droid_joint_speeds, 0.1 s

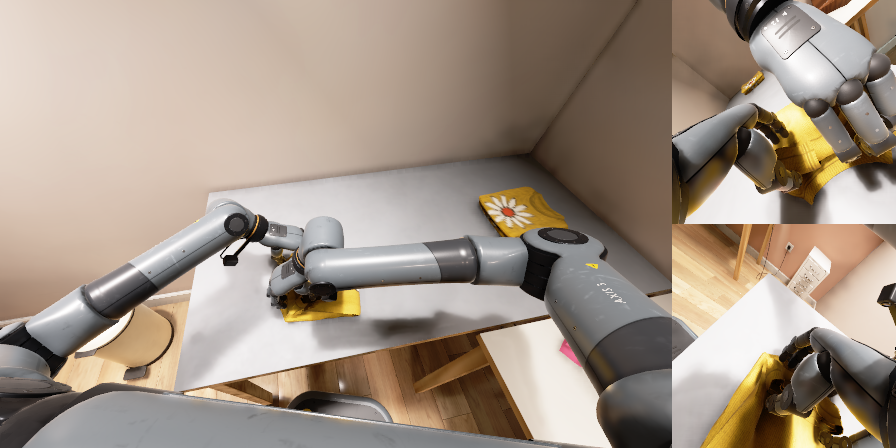R joints 61 28 -84 113 63 -56 -6, 356 126 822, 4 -16 -99, -20 97 -16, 57, tips 17 10 123, 27 83 125, 6 84 125, -16 83 121. L joints 10 54 -28 117 83 -58 -45, 460 145 822, 3 -15 -99, -21 97 -15, 56, tips 17 -10 123, 27 -83 124, 6 -83 124, -16 -83 121. Torso joints 657. Base. Camera 126 8 1406, 62 7 -78, 11 -99 0

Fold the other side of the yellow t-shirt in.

[-0.12, 0.02, 0.06, -0.01, 0.07, 0.21, -0.13, 0.40, 0.000, 0.000, 0.000, 0.000, 0.000, 0.000, 0.000, 0.000, 0.000, 0.000, 0.000, 0.000, 0.02, 0.11, 0.00, 0.06, -0.07, -0.08, 0.10, 0.41, 0.000, 0.000, 0.000, 0.000, 0.000, 0.000, 0.000, 0.000, 0.000, 0.000, 0.000, 0.000, 0.000, 0.000, 0.000, 0.00]
